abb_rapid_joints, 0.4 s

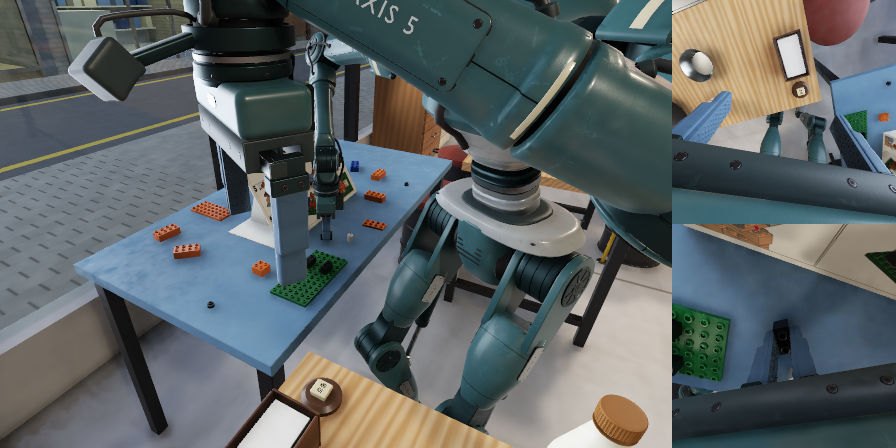R joints 15 84 -81 125 -146 47 94, 168 -352 25, 0 0 -100, -49 -87 0, 14. L joints 86 30 -62 84 83 -115 51, 512 168 410, 0 0 -100, 0 -100 0, 110. Torso joints 427. Base. Camera 598 439 575, -44 -75 -50, -87 50 0
T_ROB_R: MoveAbsJ [15.2,83.5,-81.0,124.9,-146.2,47.3,93.9], vmax, fine, tool0;
T_ROB_R: g_MoveTo 14.5;
T_ROB_L: MoveAbsJ [86.0,30.1,-62.1,83.9,83.3,-115.3,51.5], vmax, fine, tool0;
T_ROB_L: g_MoveTo 110.0;
Set_torso [426.6];
Set_base [0.0,0.0,0.0];

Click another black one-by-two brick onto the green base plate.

T_ROB_R: MoveAbsJ [18.7,87.1,-77.4,132.2,-139.6,53.2,86.2], vmax, fine, tool0;
T_ROB_R: g_MoveTo 0.4;
T_ROB_L: MoveAbsJ [86.1,30.0,-62.1,83.8,83.3,-115.3,51.4], vmax, fine, tool0;
Set_base [-0.2,0.1,0.0];
